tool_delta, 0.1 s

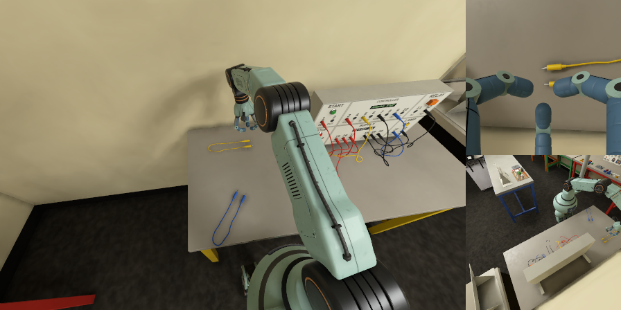R 74 612 592, 23 95 -20, -82 30 49, 24, tips 0 -20 132, 17 10 133, -18 10 133. Base. Head -9 54. Camera 762, 0 81 58, 100 0 0

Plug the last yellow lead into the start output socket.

R497533515512483469499t500500501i501500500m500500500 E501500
